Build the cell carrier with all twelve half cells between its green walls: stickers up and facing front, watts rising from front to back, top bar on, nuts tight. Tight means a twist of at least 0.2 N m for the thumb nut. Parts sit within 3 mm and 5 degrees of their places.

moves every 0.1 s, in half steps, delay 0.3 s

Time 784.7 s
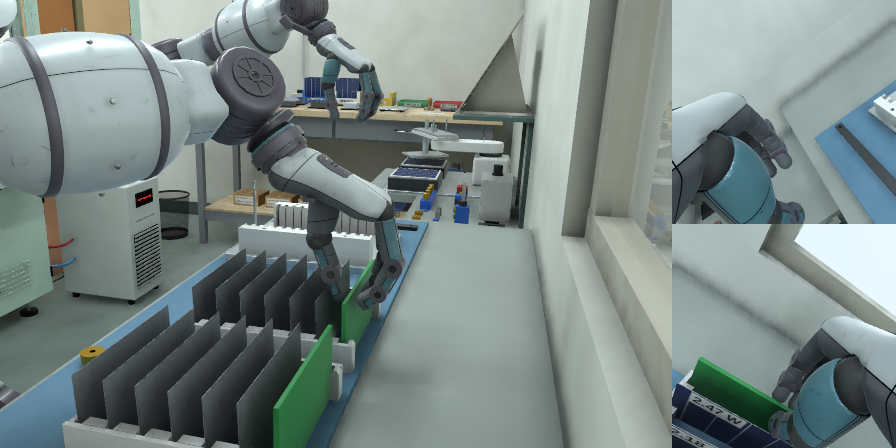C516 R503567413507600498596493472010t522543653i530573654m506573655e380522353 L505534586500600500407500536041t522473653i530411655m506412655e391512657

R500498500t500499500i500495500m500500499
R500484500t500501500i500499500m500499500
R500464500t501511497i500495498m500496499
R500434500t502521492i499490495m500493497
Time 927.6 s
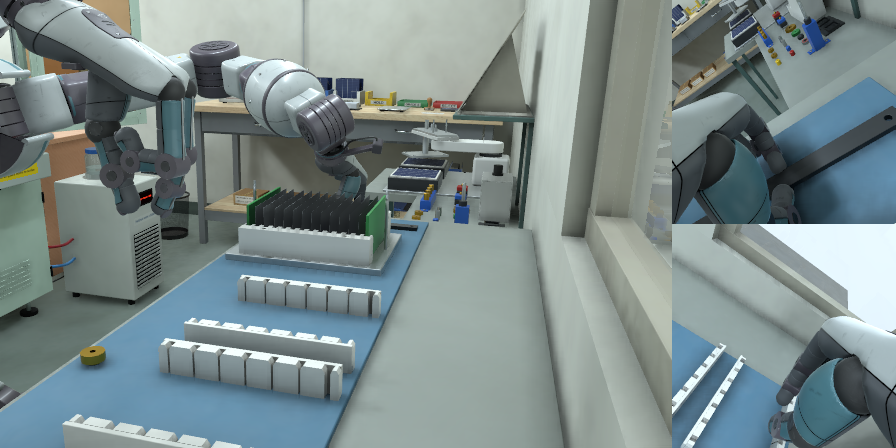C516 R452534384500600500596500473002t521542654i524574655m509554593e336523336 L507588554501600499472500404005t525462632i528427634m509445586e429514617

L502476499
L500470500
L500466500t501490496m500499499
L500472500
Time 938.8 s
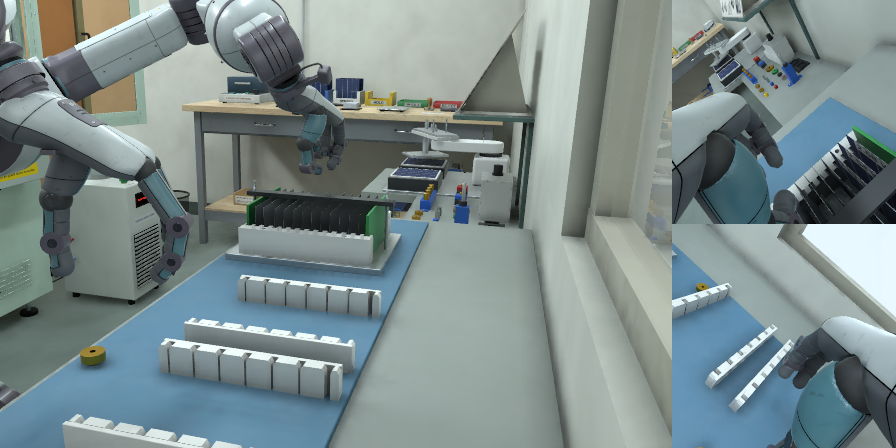C516 R440555395500600499600500499078t521508653i533607655m509606654e321531334 L493555528504600502445504417016t524467634i526416635m509446593e423483605

R473560525t500509500i500489500m500495500 L527464611498572501500e434620636
R488538513t500509500i500495500m500495500 L527464613498572501500e436616612
R497518503500498500500t500503500i500496500 L525462612499572503500e434588589
Rt500503500 L524462608499572503500e434558570
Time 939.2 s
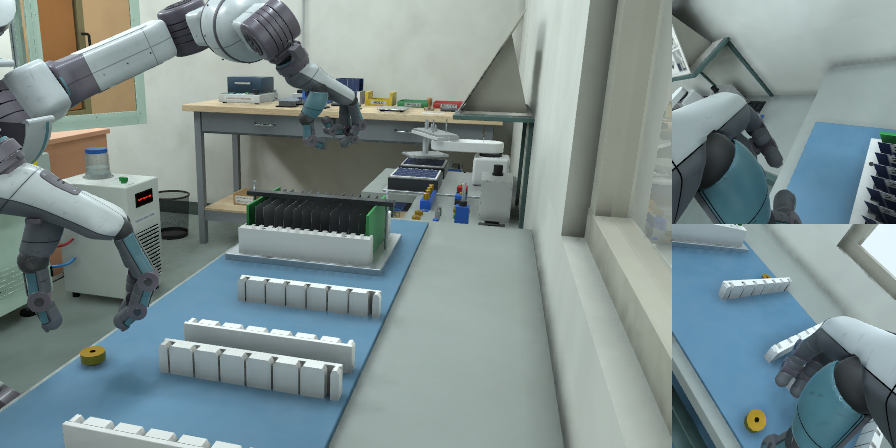C516 R429572403500600499598500522051t521521653i533593655m509591654e310535334 L497547549502600501411502455016t524467634i526416635m509446593e409493635

Ri500498500 L523462600498568501500e447534548
Rt501506499i500497499m500497499 L520468586498558501500e463524532
Rt500501500i501500500m500499500 L516478564498544501500e479514518
Ri500501500m500501500 L510488539498526501500
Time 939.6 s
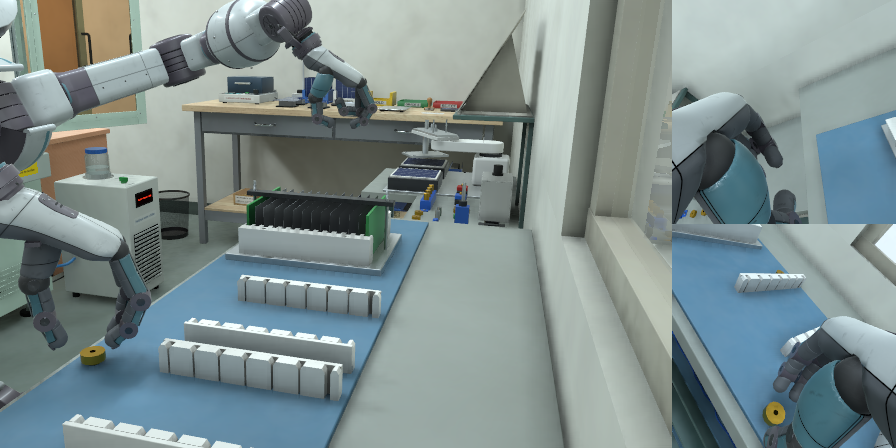C516 R428578405500600499597500524039t521527653i533586655m509587654e309536334 L502539571501600501400501503016t524467634i526416635m509446593e396510653

R500500500t500499500 L506494517498512501500
Rm500501500
hold
hold
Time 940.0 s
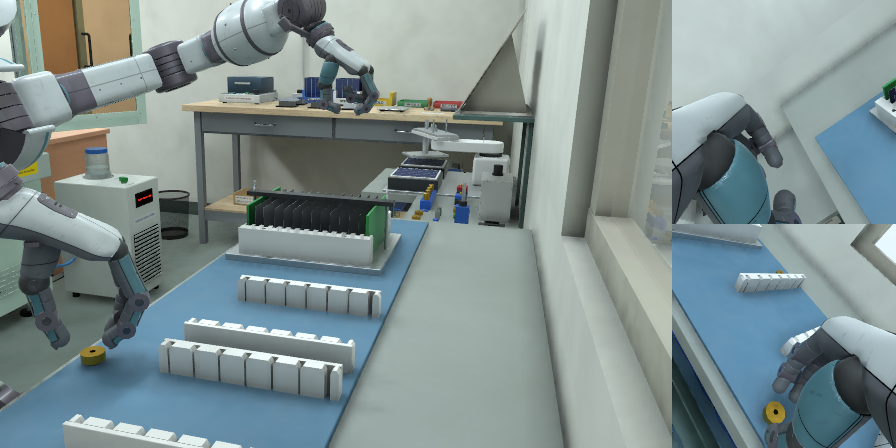C516 R428577405500600499597500524035t521530653i534585654m509585654e309536334 L505534585501600500406501534016t524467634i526416635m509446593e391514658

R502510499500502500500
R502522499
R502528499
R502526499502502499500
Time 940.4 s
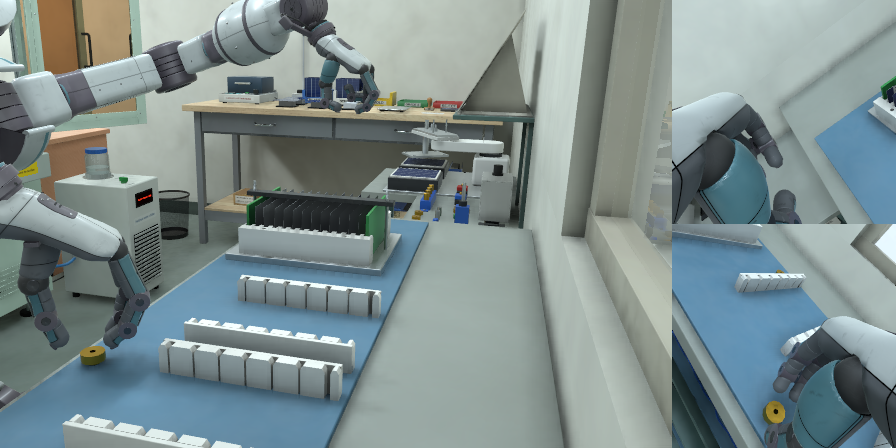C516 R428577405500600499597500524036t522530653i533586654m509587654e309536334 L505534586500600500407500536016t524467634i526416635m509446593e391514658

R502516499
hold
hold
R498500501t500501500i500499500m500499500
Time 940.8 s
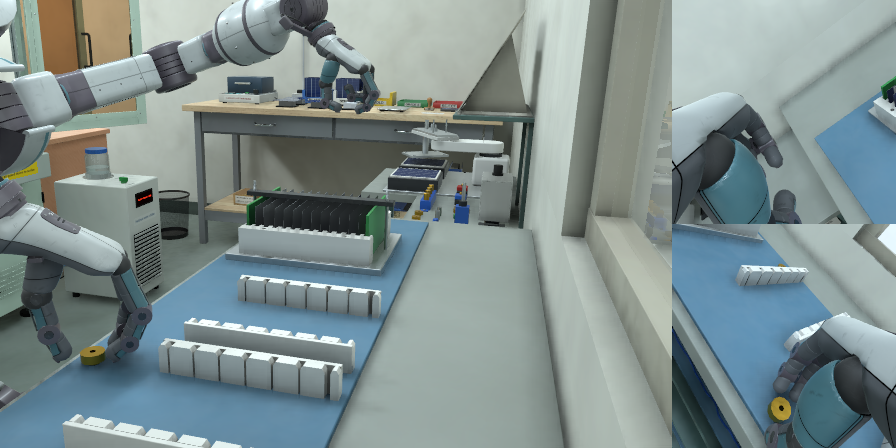C516 R428582405500600500597500523036t522530653i533586654m509587654e308536334 L505534586500600500406500535016t524467634i526416635m509446593e391514658

Rt500505500i500496500m500495500
Rt500508500i500492500m500492500
Rt500510500i500490500m500490500
Rt500510500i500490500m500490500
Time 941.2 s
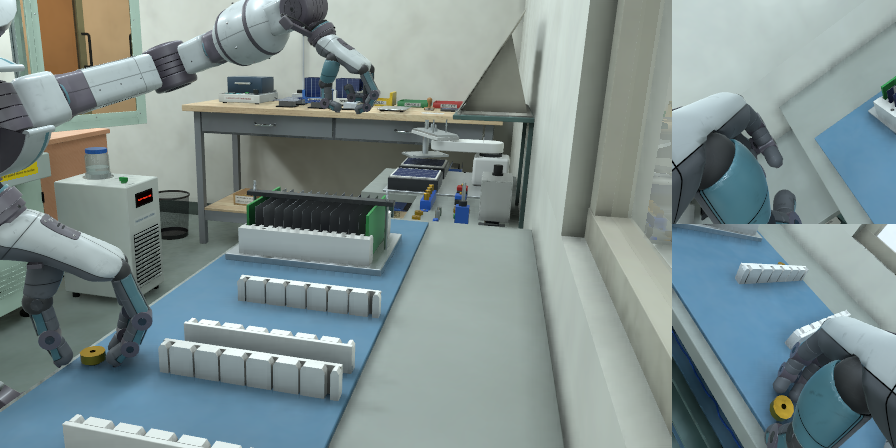C516 R428583405500600500597500523035t522531653i533586654m509586654e308536334 L505534586500600500406500535016t524467634i526416635m509446593e391514658

R501498502t500502499i500499499m500499499
R503490508t501507497i499499498m500499498
R505478521t501513495i499496498m500497497
R514470552
